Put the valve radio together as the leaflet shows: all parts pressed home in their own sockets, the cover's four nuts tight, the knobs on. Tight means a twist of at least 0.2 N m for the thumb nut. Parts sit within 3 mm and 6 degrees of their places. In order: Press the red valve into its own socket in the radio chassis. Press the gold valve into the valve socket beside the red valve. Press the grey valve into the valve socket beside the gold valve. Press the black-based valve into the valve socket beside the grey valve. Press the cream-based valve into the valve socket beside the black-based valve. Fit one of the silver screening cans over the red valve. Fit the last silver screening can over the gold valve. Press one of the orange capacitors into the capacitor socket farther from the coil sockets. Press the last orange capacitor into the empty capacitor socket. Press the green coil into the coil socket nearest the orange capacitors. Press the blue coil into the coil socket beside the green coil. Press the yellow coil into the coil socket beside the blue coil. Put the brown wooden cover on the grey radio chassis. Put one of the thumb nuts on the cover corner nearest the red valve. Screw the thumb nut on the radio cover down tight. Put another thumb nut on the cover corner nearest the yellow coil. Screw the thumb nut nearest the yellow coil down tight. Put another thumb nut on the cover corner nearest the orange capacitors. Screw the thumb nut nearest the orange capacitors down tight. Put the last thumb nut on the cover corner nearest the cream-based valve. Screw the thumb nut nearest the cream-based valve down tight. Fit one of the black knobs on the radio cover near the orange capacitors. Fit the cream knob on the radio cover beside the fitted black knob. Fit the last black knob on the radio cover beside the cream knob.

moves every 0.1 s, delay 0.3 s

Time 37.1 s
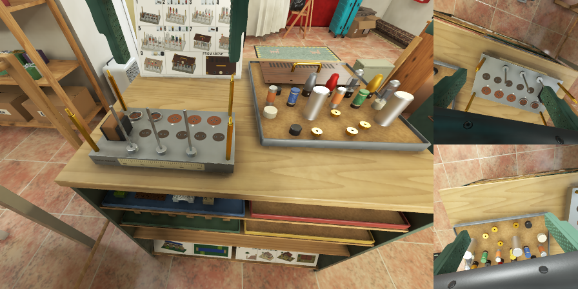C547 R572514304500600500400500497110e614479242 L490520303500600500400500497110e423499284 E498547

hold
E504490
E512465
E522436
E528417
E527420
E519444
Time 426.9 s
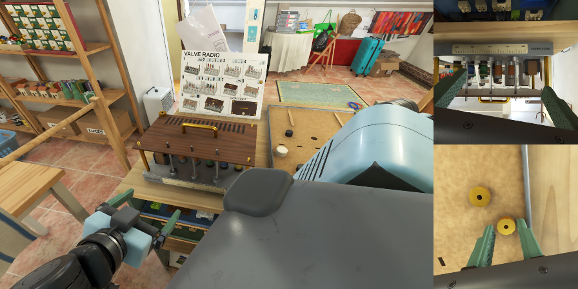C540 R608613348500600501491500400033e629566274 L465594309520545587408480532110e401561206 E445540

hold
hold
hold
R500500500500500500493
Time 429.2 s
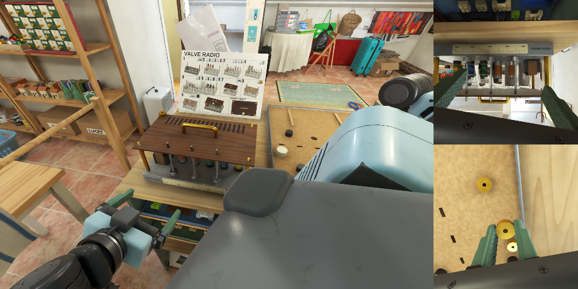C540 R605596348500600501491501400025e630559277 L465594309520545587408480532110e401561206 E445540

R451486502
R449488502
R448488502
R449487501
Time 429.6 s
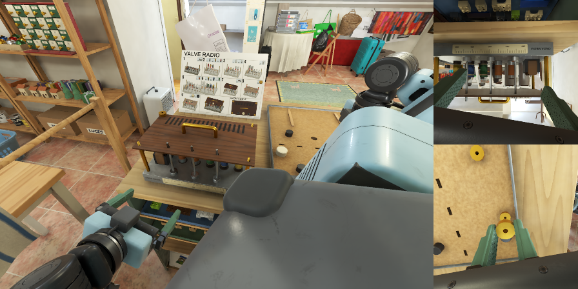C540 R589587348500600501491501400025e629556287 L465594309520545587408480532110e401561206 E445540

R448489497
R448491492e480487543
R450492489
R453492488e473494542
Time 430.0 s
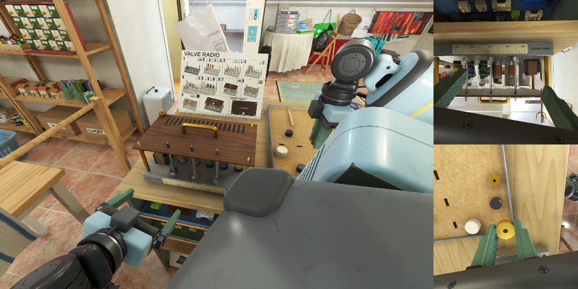C540 R567581349500600501491501400025e625552305 L465594309520545587408480532110e401561206 E445540

R458493487
R462491487e471497535
R467493487
R471493488
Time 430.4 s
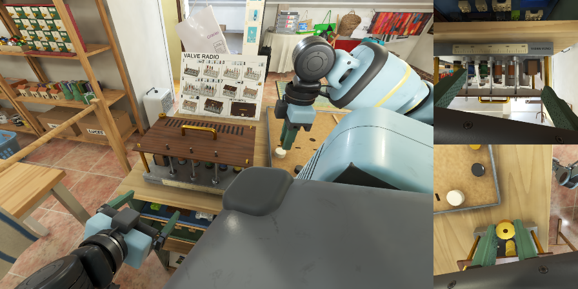C540 R549578343500600501490501400025e619548322 L469594308521545587408480533110e405560204 E445540

R475495489e476496521
R479496490
R483496492
R485496494
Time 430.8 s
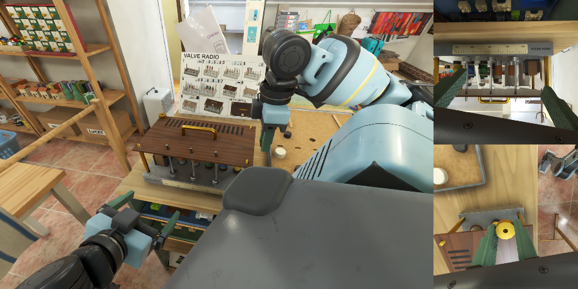C540 R535574338500600501490501400025e607546335 L468594308521545587408480533110e405560204 E445540

R488498495
R491499496
R496499497
hold
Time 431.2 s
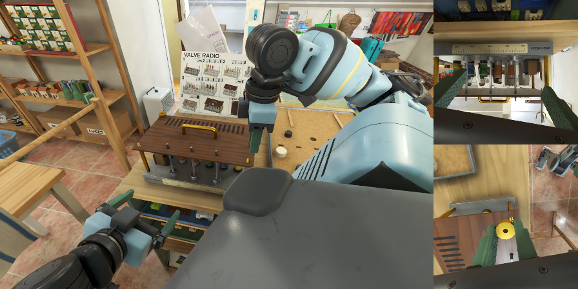C540 R527572334500600501490501400025e599543341 L469593308521545587408480533110e405559204 E445540

hold
hold
hold
R500503500
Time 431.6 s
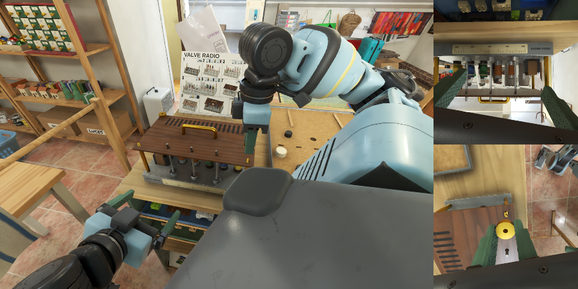C540 R525571332500600501490500400025e597542343 L469593308521545587408480533110e405559204 E445540

R500507500
R500509500
R500510500
R500510500
R500510500
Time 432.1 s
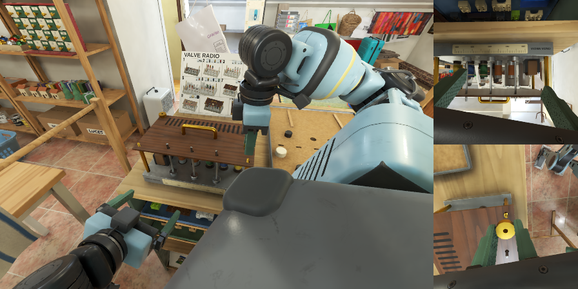C540 R525573332500600500490500400025e597543342 L469593308521545587408480533110e405559204 E445540

R500508500
R500505499
hold
hold
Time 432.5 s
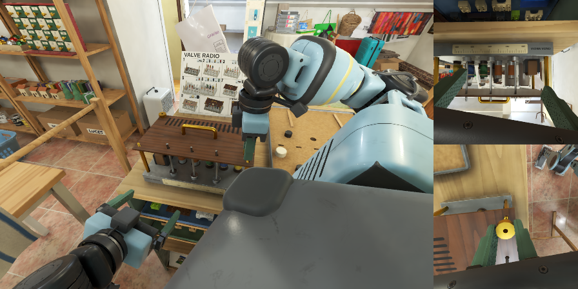C540 R525577333500600500490500400025e598543342 L469593308521545587408480533110e405559204 E445540

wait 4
R500501500
R500502500
hold
R501501500
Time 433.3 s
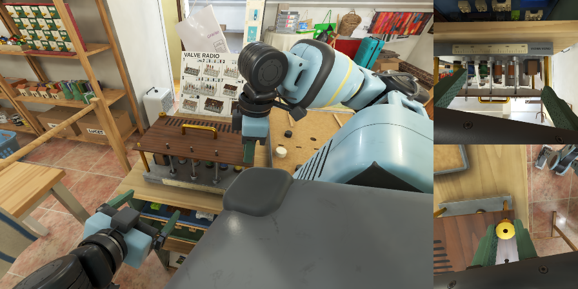C540 R525578332500600500490500400025e599544341 L469593308521545587408480533110e405559204 E445540

R501502501
R500502500
R499502500
R500500500
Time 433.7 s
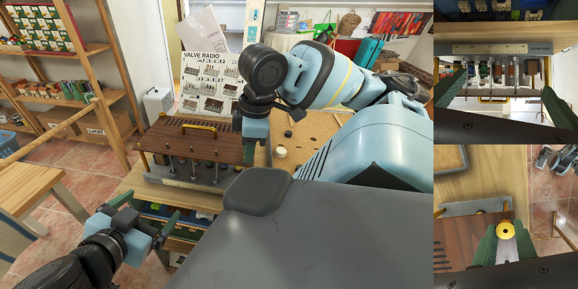C540 R525579332500600501490500400025e599544341 L469593308521545587408480533110e405559204 E445540

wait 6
R499499500
hold
R499500500
hold
hold
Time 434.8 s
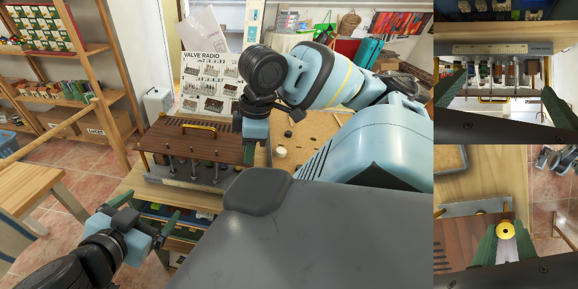C540 R525579332500600500490500400025e599544341 L469593308521545587408480533110e405559204 E445540

R500501500
R501502500
R500500500
hold
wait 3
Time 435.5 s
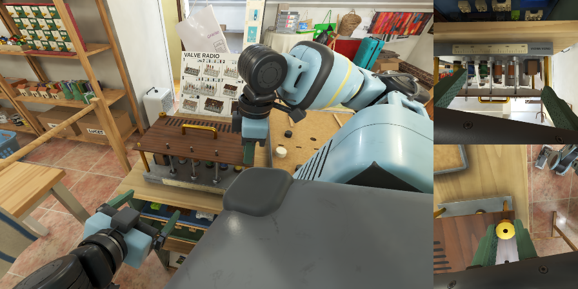C540 R525579332500600501490500400025e599544341 L469593308521545587408480533110e405559204 E445540

hold
R501500500
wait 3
R500501500
R500502500
R500503500
R500503500
hold
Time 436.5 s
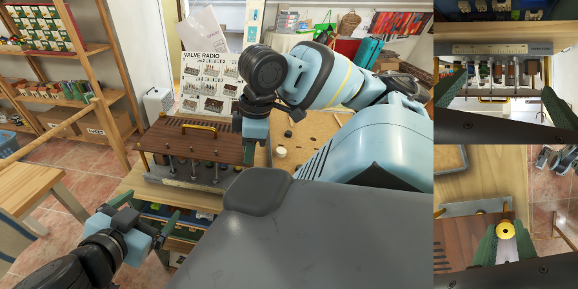C540 R525579332500600500490500400025e599544341 L469593308521545587408480533110e405559204 E445540

R500501500
R500502500
R500503500
R500503500
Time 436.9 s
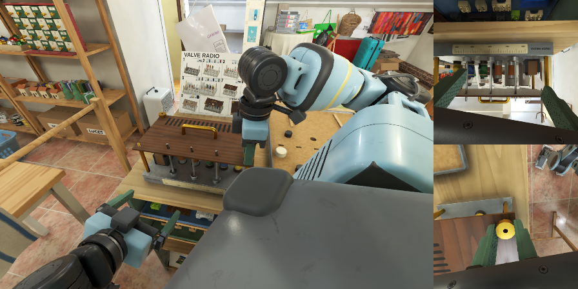C540 R525580332500600500490500400025e599544341 L469593308521545587408480533110e405559204 E445540

R500503501
hold
hold
hold
R500503500
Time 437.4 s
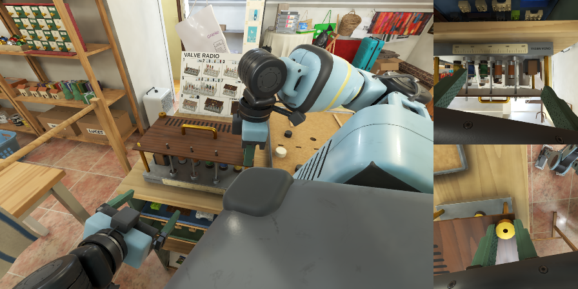C540 R525581332500600500490500400025e599544341 L469593308521545587408480533110e405559204 E445540

R499502500
R499502501
R500503502
hold
R500502501
R501503501
hold
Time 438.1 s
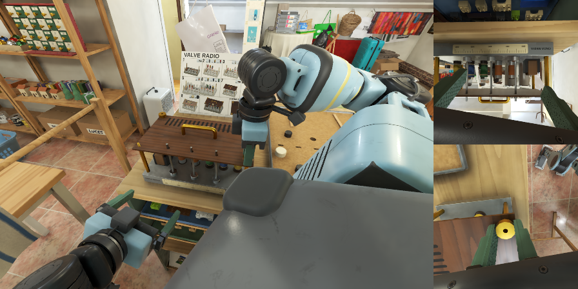C540 R525581332500600500490500400025e599544341 L469593308521545587408480533110e405559204 E445540

hold
R501502500
R501503499
hold
R500503499
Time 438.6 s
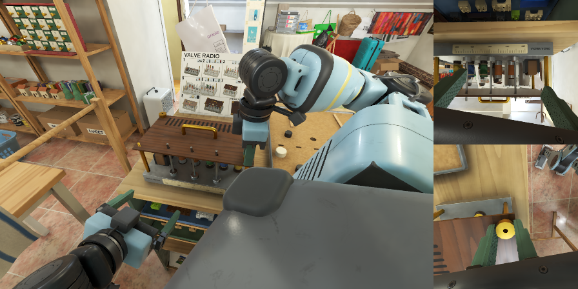C540 R525581332499600500490500400025e600544341 L469593308521545587408480533110e405559205 E445540

R499503499
hold
R499502499
R498502500
R498503500
R498503501
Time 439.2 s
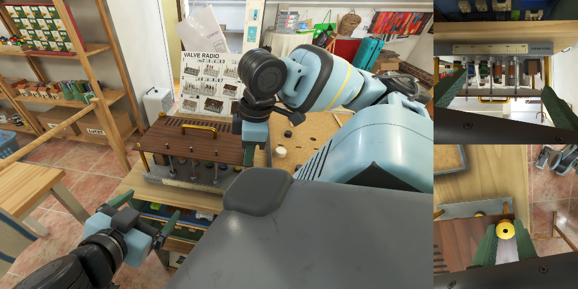C540 R525581332500600501490501400025e599544341 L469593308521545587408480533110e405559204 E445540

R498503502
hold
R498502503500500500500
R499502503
R500503503
R500503504
R501503503
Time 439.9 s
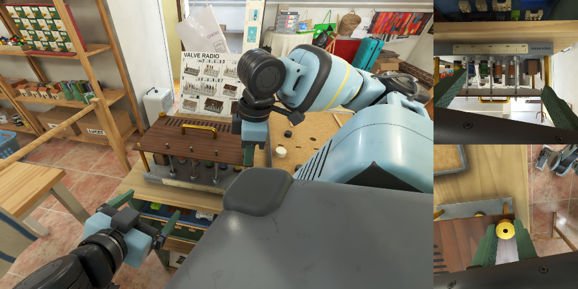C540 R525581332500600500491500400025e599544341 L469593308521545587408480533110e405559205 E445540

hold
R502502503
R503503502
hold
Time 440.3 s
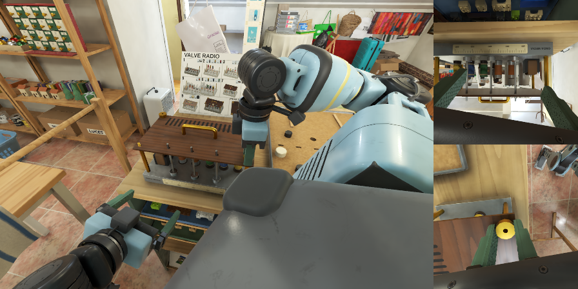C540 R525581333500600500491500400025e600544341 L469593308521545587408480533110e405559205 E445540

R502503501
R503503500
hold
R502503499
R501503499
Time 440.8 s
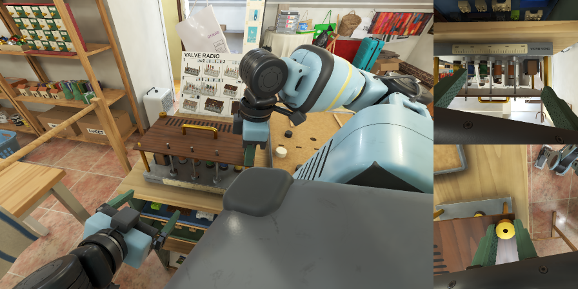C540 R525581332499600500491500400025e600544341 L469593308521545587408480533110e405559205 E445540

hold
R501503498
R500503499
R499503499
